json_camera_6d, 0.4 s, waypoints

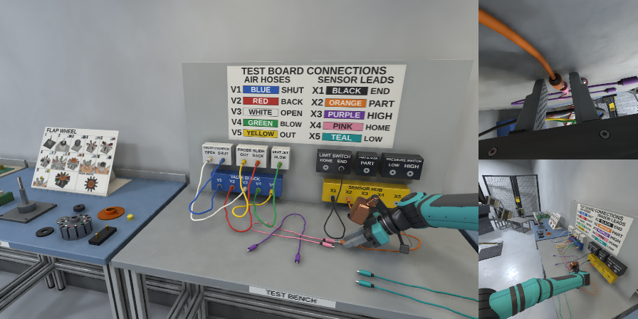R 345 261 908, -71 53 46, -35 31 -88, 27. Base. Camera 563, -1 -95 -33
{"arm": {"position": [0.345, 0.261, 0.908], "rotation": [0.609, 0.793, 0.033, -0.351, 0.306, -0.885], "gripper": 0.027}, "base": [0.000, 0.000, 0.000]}

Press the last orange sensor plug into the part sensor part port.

{"arm": {"position": [0.346, 0.261, 0.908], "rotation": [0.609, 0.793, 0.033, -0.351, 0.306, -0.885], "gripper": 0.000}, "base": [0.000, 0.000, 0.000]}
